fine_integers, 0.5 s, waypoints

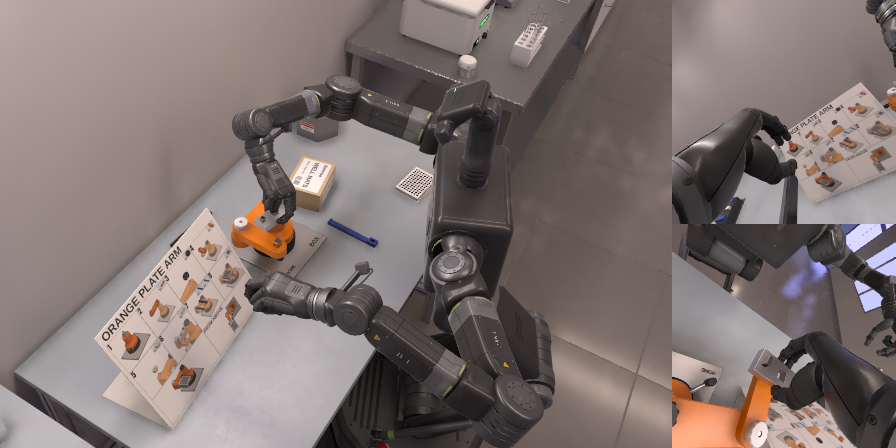R 448 32 269, 12 17 -98, -82 57 0, 32, tips 14 22 124, 24 69 125, 6 69 125, -11 43 56, -22 42 51. L 400 370 372, 51 -14 -85, -82 22 -53, 30, tips 15 -24 124, 24 -69 126, 6 -69 125, -10 -40 66, -22 -40 59. Base. Camera 222 1128 1423, 5 -69 -73, -99 -14 7
44828,3151,26892,-13747,26102,1482,3189,1443,2216,12409,2428,6880,12526,601,6932,12503,-1054,4288,5581,-2202,4194,5132,40018,36995,37208,-16640,21685,-6212,2981,1540,-2445,12409,2371,-6927,12552,617,-6925,12508,-952,-4037,6600,-2175,-3954,5938,0,0,0

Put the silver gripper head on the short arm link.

43538,6495,23464,-16321,24728,1739,1702,1761,5507,11316,2196,5137,12013,536,5446,11959,-1076,4316,5541,-2126,4101,5217,40007,37012,37202,-16625,21679,-6227,2978,1537,-2415,12481,2431,-6927,12564,615,-6912,12503,-951,-4037,6606,-2165,-3955,5947,-1,-6,-5
